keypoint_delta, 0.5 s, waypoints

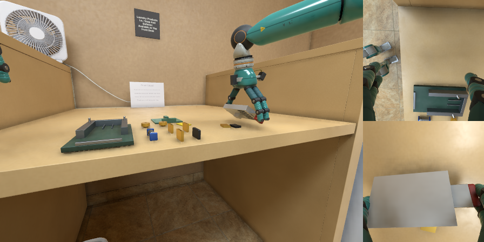R 216 61 507, 12 99 10, 32 6 -95, 126, tips 0 -84 138, 12 81 141, -12 82 140. L -331 -39 235, 0 100 0, -35 0 94, 126, tips 0 75 145, 12 -74 147, -12 -74 147. Head -46 10. Camera 961, 0 17 99, 100 0 0

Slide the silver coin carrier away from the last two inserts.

R502512502559479521564481523t500520508i500483506m500481507 L500500500
